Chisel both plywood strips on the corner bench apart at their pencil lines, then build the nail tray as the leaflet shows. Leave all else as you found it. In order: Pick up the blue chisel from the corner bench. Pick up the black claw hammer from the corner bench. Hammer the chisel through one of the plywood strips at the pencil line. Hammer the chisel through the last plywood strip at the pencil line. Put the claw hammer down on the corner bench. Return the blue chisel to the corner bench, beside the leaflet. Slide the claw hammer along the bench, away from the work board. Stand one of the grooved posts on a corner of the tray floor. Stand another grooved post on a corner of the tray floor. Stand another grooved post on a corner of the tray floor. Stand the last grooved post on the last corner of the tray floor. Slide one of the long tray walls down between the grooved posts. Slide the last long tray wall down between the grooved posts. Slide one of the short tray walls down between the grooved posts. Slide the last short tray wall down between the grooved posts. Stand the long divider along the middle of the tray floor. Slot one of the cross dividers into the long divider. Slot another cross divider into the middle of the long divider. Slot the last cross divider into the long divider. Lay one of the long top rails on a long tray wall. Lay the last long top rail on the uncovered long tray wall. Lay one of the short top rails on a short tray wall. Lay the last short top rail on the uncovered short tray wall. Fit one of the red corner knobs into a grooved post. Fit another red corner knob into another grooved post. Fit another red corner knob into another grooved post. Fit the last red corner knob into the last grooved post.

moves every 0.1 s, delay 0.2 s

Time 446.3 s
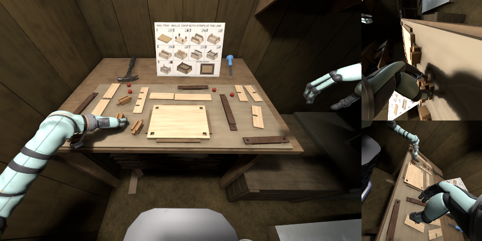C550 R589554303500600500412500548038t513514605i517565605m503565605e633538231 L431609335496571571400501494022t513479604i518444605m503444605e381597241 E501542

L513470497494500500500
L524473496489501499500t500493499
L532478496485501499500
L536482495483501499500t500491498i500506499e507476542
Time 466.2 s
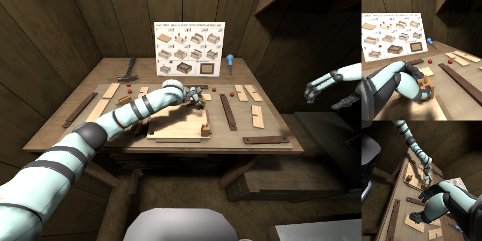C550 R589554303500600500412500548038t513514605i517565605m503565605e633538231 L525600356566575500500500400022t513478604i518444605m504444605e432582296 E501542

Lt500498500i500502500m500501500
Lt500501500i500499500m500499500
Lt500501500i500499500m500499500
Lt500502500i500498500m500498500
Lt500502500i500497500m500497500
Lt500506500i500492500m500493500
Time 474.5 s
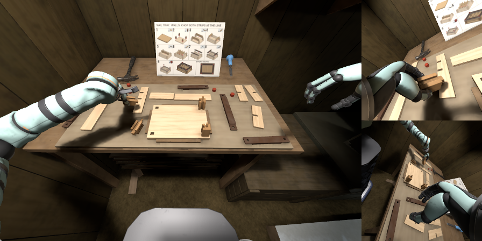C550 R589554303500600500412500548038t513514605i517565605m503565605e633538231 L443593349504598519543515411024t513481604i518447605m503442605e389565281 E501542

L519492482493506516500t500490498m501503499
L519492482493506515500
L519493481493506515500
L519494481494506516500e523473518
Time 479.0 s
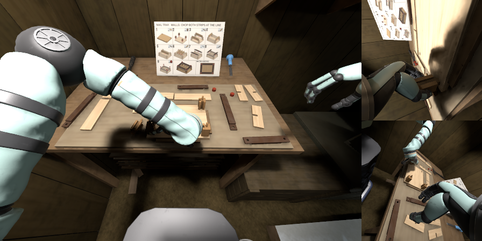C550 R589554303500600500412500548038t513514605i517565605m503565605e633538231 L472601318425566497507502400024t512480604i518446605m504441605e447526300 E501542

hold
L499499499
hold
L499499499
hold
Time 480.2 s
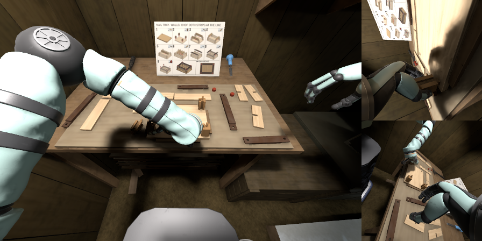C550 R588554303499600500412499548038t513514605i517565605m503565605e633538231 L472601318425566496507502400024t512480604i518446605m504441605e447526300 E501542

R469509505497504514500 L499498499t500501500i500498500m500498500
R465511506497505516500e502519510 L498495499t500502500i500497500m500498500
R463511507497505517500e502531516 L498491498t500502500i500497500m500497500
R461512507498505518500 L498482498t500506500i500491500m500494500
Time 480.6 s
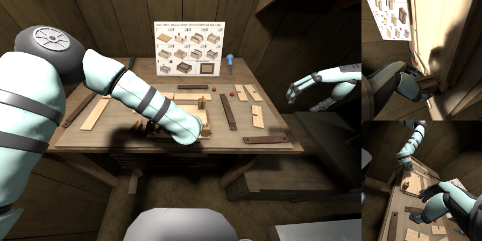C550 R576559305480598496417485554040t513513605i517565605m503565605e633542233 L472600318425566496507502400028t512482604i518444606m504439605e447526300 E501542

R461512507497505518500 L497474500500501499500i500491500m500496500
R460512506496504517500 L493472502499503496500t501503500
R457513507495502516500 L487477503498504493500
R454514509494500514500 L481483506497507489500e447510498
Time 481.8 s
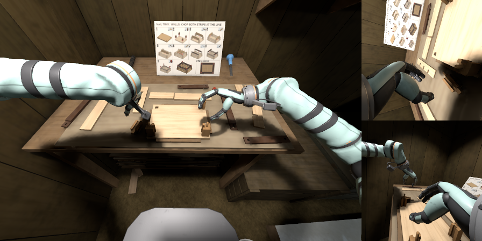C551 R514579318435567464429464561040t513513605i517565605m503565605e613578271 L452580328462592504474494404040t513487604i518434606m504435605e393533283 E501542

R450515510494491497500 L476489510497510486500
R450515509495491496500 L477489510496510486500
R450515509497491495500 L477489510496509486500
R451516509499491492500 L478489509497509487500
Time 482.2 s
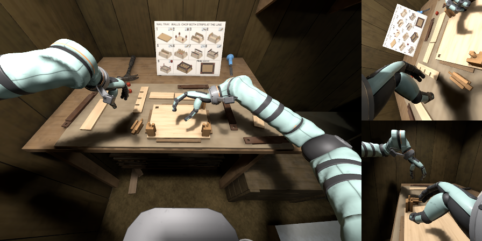C551 R495585322443565450421472554040t513513605i517565605m503565605e593580286 L443576332480598503461495408040t513487604i518434606m504435605e380535269 E501542

R451516509502491489500 L480490508498508488500
R451516509504492488500 L486492506499506491500
R451516508505492487500 L492494503499504494500
R453516508505492487500 L497496501
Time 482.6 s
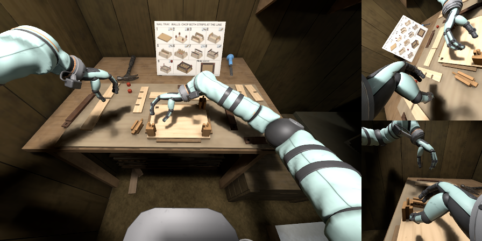C551 R474593326461572443410484542040t513513605i517565605m503565605e568576296 L435573336498600500450499413040t513487604i518434606m504435605e375536261 E501542

R457514507505493488500
R469510504504495491500
R481506501503497494500
R492502500
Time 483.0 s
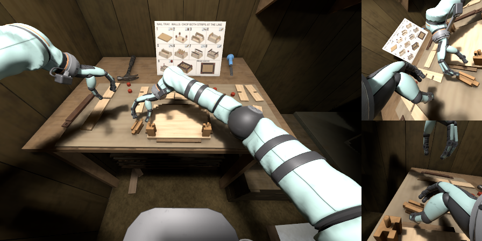C551 R457600330480580443405498531040t513513605i517565605m503565605e540566296 L435572336500600500449500414040t513487604i518434606m504435605e375536261 E501542

R499499499502500499500
hold
hold
hold
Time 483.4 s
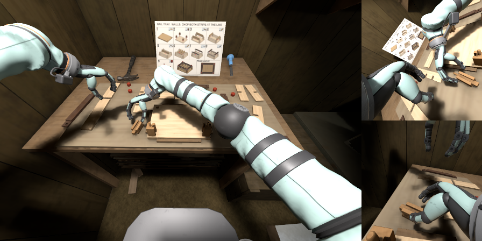C551 R455601330483582445404500529040t513513605i517565605m503565605e534564295 L435572337500600500449500414040t513487604i518434606m504435605e375536261 E501542

hold
hold
hold
R504499498 L503498498
hold
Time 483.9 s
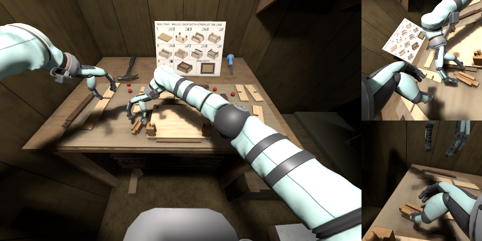C551 R455601330483582445404500530040t513513605i517565605m503565605e534564295 L435572336500600500449500414040t513487604i518434606m504435605e375536261 E501542

R503498497
hold
hold
hold
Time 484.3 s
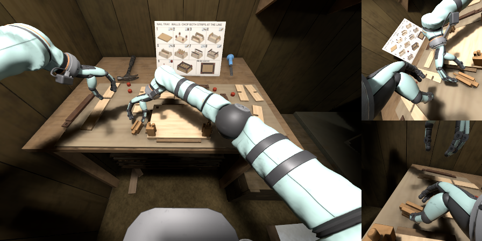C551 R455601330483582445404500530040t513513605i517565605m503565605e535565296 L435572336500600500449500414040t513487604i518434606m504435605e375536261 E501542

R501509497
R501518497
R501518497
R501513498500500500500
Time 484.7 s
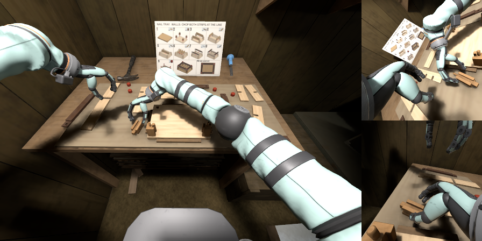C551 R455605330483582445404500529040t513513605i517565605m503565605e534567295 L435572336500600500449500414040t513487604i518434606m504435605e375536261 E501542

R501507498
hold
hold
hold
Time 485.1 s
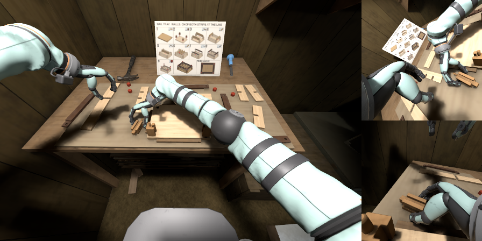C551 R455610330483582445404500529040t513513605i517565605m503565605e533568294 L435572336500600500449500414040t513487604i518434606m504435605e375536261 E501542

Rt500506500i500495500m501495500
hold
Rm500495500
R502498497t500505500i500496500m500495500
Rt500505500i500496500m500495500
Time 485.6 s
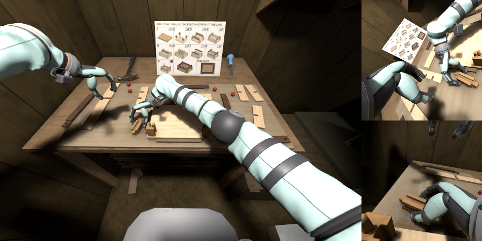C551 R455610330483582445404500529030t513518605i517561605m504561605e533568294 L435572336500600500449500414040t513487604i518434606m504435605e375536261 E501542

Rt500505500i500496500m500495500
Rt500500499i500496500m500495500
Rt500504499i500499500m500499499
Rt500509498i500497499m500498499
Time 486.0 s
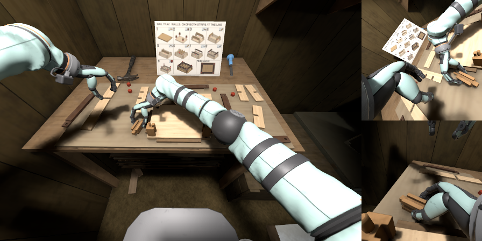C551 R455610330483582445404500529025t513520605i517558605m503557606e533568294 L435572336500600500449500414040t513487604i518434606m504435605e375536261 E501542

Rt501514497i500495499
Rt501512497m500497498
Ri500493498m500495498
Rt500509498m500494498
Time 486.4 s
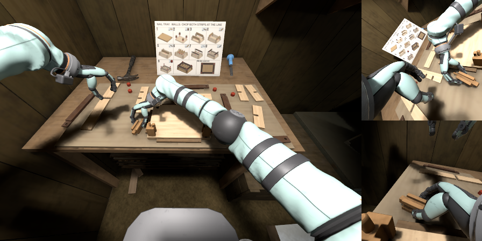C551 R455610330483582445404500529022t513523604i518558606m503558605e533568294 L435572336500600500449500414040t513487604i518434606m504435605e375536261 E501542

Ri500492498
hold
hold
R502491498
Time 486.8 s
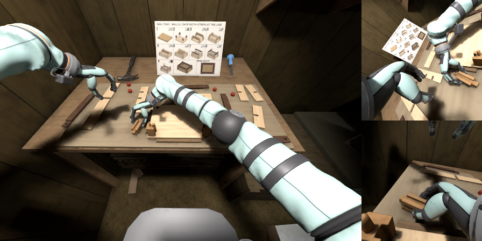C551 R455610330483582445404500529022t513523604i518557605m503557605e533568294 L435572336500600500449500414040t513487604i518434606m504435605e375536261 E501542

R502483498
R503476499503499500500
R504473501507499499500
R505478503511499498500e511485506
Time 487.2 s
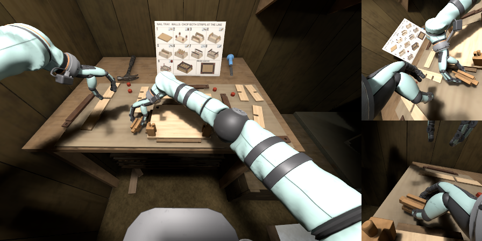C551 R455604330484583446404500529022t513523604i518557605m503557605e536566295 L435572336500600500449500414040t513487604i518434606m504435605e375536261 E501542

R507485505515498498500e512487506
R508489506517497498500e513491505
R508491506517497498500
R507492507517497498500
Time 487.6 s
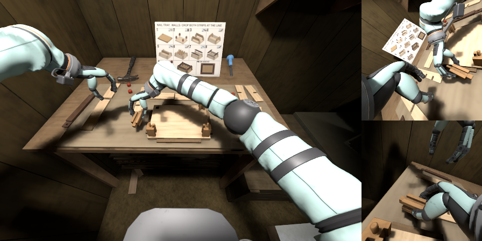C550 R458598334488593465403497526022t513523604i518557605m503557605e542562298 L435573337500600500449500414040t513487604i518434606m504435605e375536261 E501542

R507492507518497497500
R508492506518498497500
R508492506518498498500
R507492506518497498500
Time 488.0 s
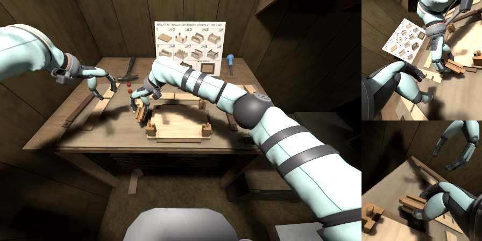C550 R461595338493600494402495521022t513523604i518557605m503557605e548559300 L435572336500600500449500414040t513487604i518434606m504435605e375536261 E501542

R507492506517497497500
R508492506517498497500
R508493506518498497500
R507494506518497498500
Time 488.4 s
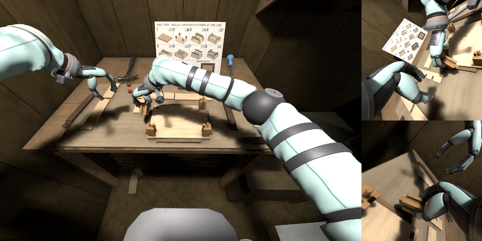C550 R464592342497598517401495516022t513523604i518557605m503557605e554556301 L435572336500600500449500414040t513487604i518434606m504435605e375536261 E501542

R507495507518497498500
R508496507518497497500
R508496507518498497500
R507497506518498497500
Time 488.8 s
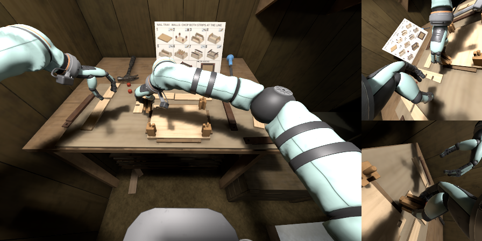C550 R467590347500590544401495510022t513523604i518557605m503557605e558555301 L435572336500600500449500414040t513487604i518434606m504435605e375536261 E501542

R508498506518497497500e508502500
R508499507518497498500
R507500507517498498500
R507502506516498497500
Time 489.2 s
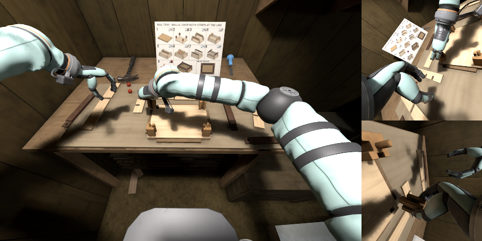C550 R470590351501573569400497505022t513523604i518557605m503557605e563557301 L435572336500600500449500414040t513487604i518434606m504435605e375536261 E501542

R506505505515498498500
R505509503511499499500
R503511502506499499500
R502509500
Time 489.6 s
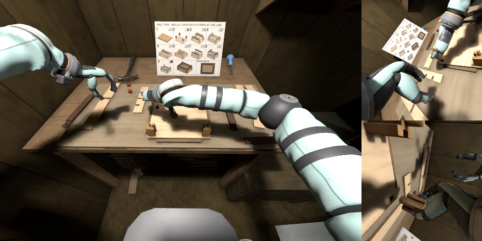C550 R472592354502559581400500502022t513523604i518557605m503557605e565563300 L435572336500600500449500414040t513487604i518434606m504435605e375536261 E501542

R502506499501500500500
R501502498
hold
R501499499
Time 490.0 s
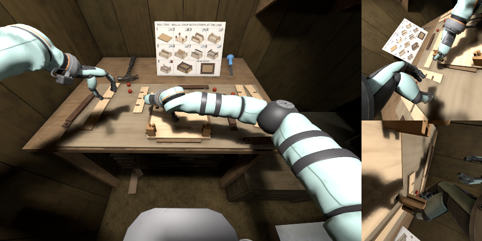C550 R472595354501557582400500502022t513523604i518557605m503557605e565565299 L435572336500600500449500414040t513487604i518434606m504435605e375536261 E501542

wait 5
R501498499
hold
R500498499
hold
R501498499
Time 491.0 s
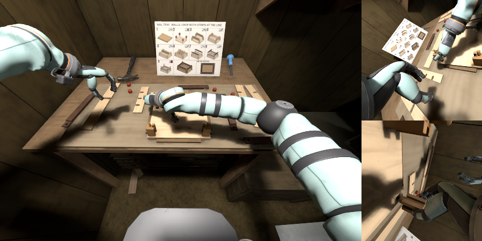C550 R472596355501557582400500502022t513523604i518557605m503557605e565565299 L435572336500600500449500414040t513487604i518434606m504435605e375536261 E501542

hold
R501499499499499499500
R501500500497497499500
R501499500496497499500
R501499500497497499500
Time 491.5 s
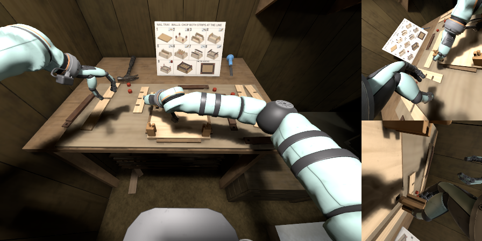C550 R472596355501558581400501500022t513523604i518557605m503557605e565564299 L435572336500600500449500414040t513487604i518434606m504435605e375536261 E501542

R501499499498498499500
hold
hold
hold
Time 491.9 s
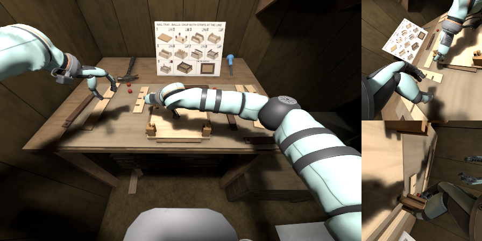C550 R472596355499562579400503497022t513523604i518557605m503557605e565562300 L435572336500600500449500414040t513487604i518434606m504435605e375536261 E501542

R501499499
R501501499501501501500
R501502498
R501502498
R501503499
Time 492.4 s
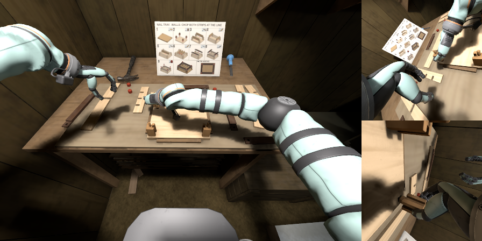C550 R472597355499561579400502498022t513523604i518557605m503557605e565563300 L435572336500600500449500414040t513487604i518434606m504435605e375536261 E501542

R501504499
R501505498
R501504498
R502504499
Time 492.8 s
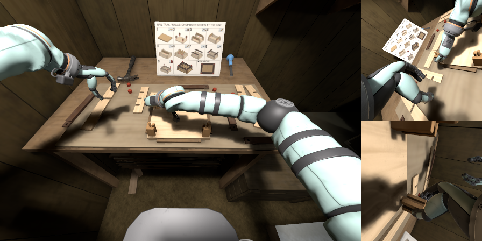C550 R472600355499561579400502498022t513523604i518557605m503557605e565565299 L435572336500600500449500414040t513487604i518434606m504435605e375536261 E501542

R502503499
R501501499
R501501499
hold
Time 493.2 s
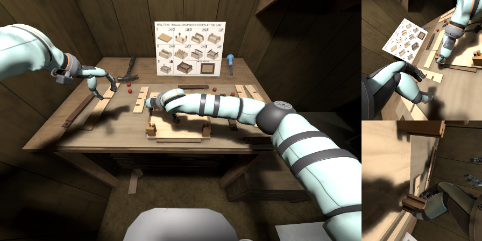C550 R472601355499561579400502498022t512523604i518557605m503557605e565566299 L435572337500600500449500414040t513487604i518434606m504435605e375536261 E501542

R501498499
hold
hold
R501499499
hold
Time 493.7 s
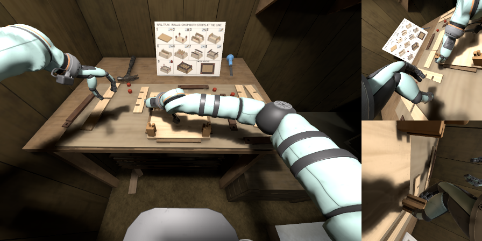C550 R472601355499561579400502498022t512523604i518557605m503557605e565566299 L435572336500600500449500414040t513487604i518434606m504435605e375536261 E501542

hold
Rt501506499i499495499m501497499
Rt500501500i500499500m500499500
Rt500499500i500501500m500501500
Rt500499500i500502500m500502500
Rt500498500i500502500m500502500
Rt500498500i500503500m500503500
R501498499t500492500i500506500m500507500
hold
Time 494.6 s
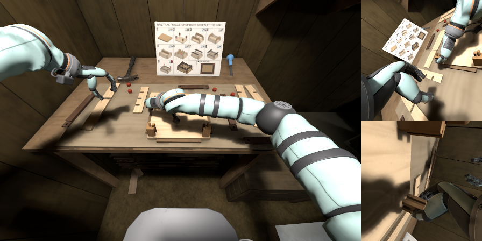C550 R472601355499561579400502498027t512520605i517560605m503559605e565566299 L435572336500600500449500414040t513487604i518434606m504435605e375536261 E501542

Rt500495500
hold
hold
hold
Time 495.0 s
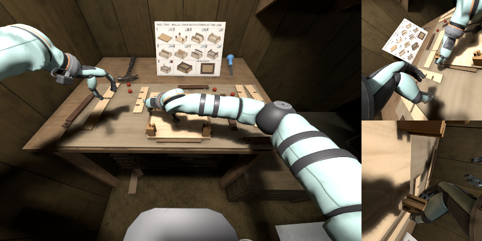C550 R472601355499561579400502498040t512513605i517565605m503566605e565566299 L435572336500600500449500414040t513487604i518434606m504435605e375536261 E501542

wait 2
R501496499
R501492499
R501485498
R501476498
R501473499
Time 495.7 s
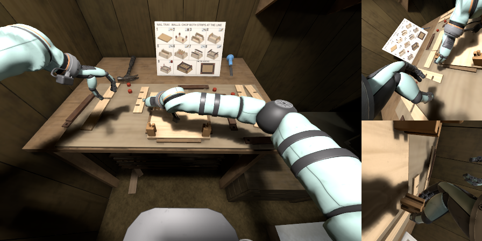C551 R472597355499561579400502498040t512513605i517565605m503566605e565564299 L435572336500600500449500414040t513487604i518434606m504435605e375536261 E501542

R501478499
R501486499
R501493499
hold
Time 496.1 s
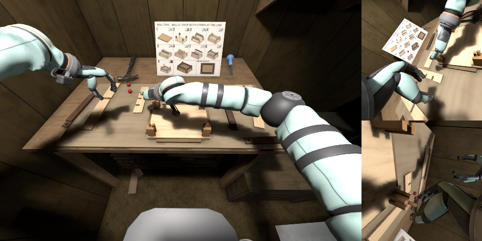C550 R472589355499561579400502498040t512513605i517565605m503566605e565558300 L435572336500600500449500414040t513487604i518434606m504435605e375536261 E501542

hold
Rt501499500i500501500
Rt501495501i501506501m500503500
Rt500488501i501514501m501510501
Rt500481500i502517500m501518501
Rt500481498i502515499m502520500
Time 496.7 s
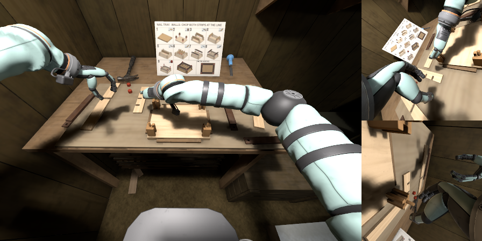C550 R472589355499561579400502498049t513509605i518572606m503569606e565558300 L435572336500600500449500414040t513487604i518434606m504435605e375536261 E501542

Ri501509499m501515499
Ri501506498
hold
hold
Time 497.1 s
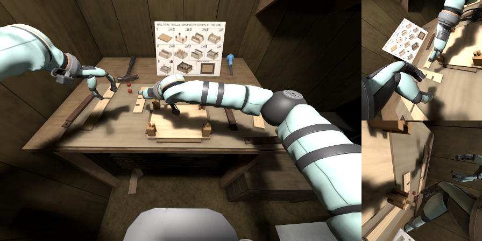C550 R472589355499561579400502498080t513491604i520586605m505589606e565558300 L435572336500600500449500414040t513487604i518434606m504435605e375536261 E501542

Li500499500
Lt500504501i500494501m500497501
Lt500512501i501487501m500490501
Lt500519499i502481499m501482500
Lt500519498i502482498m502480499
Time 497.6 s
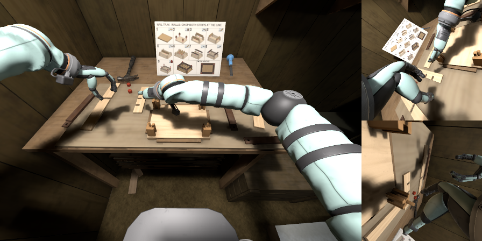C550 R472589355499561579400502498080t513490603i520585605m505590605e565558300 L435572336500600500449500414049t513491605i518428607m504431606e375536261 E501542

Lt500514498m502485499
Lm501492499
hold
hold
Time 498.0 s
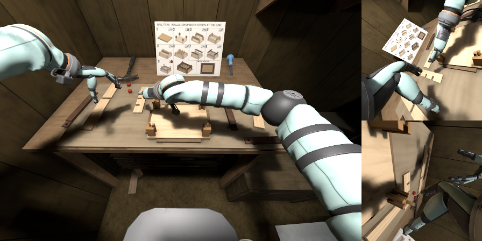C550 R472589355499561579400502498080t513490603i520585605m505590605e565558300 L435572336500600500449500414081t513511603i520411604m506411605e375536261 E501542

hold
R503495500499502501500t500504501i500498500m500495500
R506492502498505503500t500509501i500497500m500490500
R510490504496509505500i500498500m500490500
R513489506494513506500t500506500i500501499m500496500
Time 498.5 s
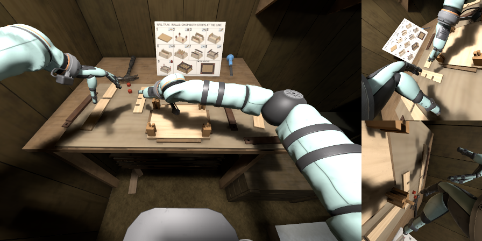C550 R473588356501562578400500501077t513493604i520581607m505585605e566558300 L435572336500600500449500414081t513511603i520411604m506411605e375536261 E501542

R515493508493515507500t500503500i500503498m500497500
R516498508493515508500i500503498
R516501508493516508500t500504501i500506499
R516503509493516508500t500508501i500504499m500497500
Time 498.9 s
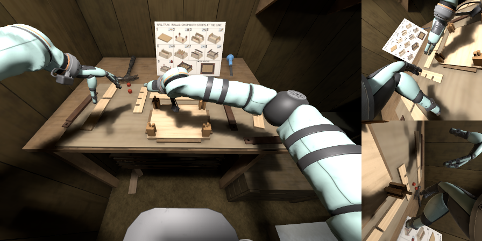C550 R480586359510572569404489526067t513500604i519579607m505579605e567559300 L435572336500600500449500414081t513511603i520411604m506411605e375536261 E501542

R516505509493516507500t500499500i501503498m501500500
R516505509493516507500t500498500i501500499
R516506508493516508500t500496499i501498499m500501500
R516506508494515508500i500497500
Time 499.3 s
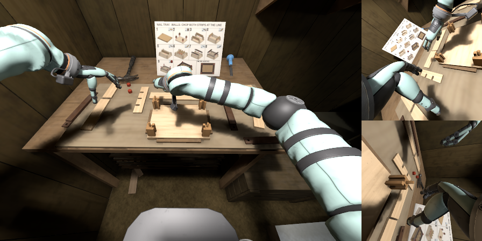C550 R486589363517580558413484547066t513502605i520582606m506578605e568562299 L435572336500600500449500414081t513511603i520411604m506411605e375536261 E501542

R516506509494515507500t500503500i500499500m500498500
R517506509493516507500t500499500i500498500m500500499
R517506509493516508500t500499500m500501500
R516506509493516508500m500501500
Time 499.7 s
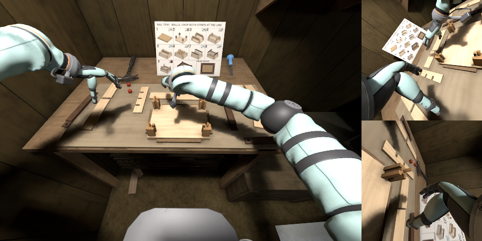C550 R493592367519587545429480568064t513502605i520580605m505577605e568566299 L435572336500600500449500414081t513511603i520411604m506411605e375536261 E501542

R516506509493516507500e498500500
R517506508493515507500
R517506508493515508500
R517506509493516508500
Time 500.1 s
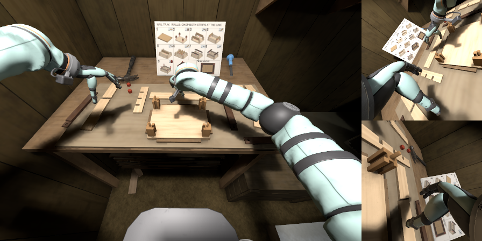C551 R500596371517594531450482585066t513500604i520579605m505579605e567566299 L435572336500600500449500414081t513511603i520411604m506411605e375536261 E501542

R517506509493516507500
R517507508493515507500
R517507508493515508500
R517506509493516508500
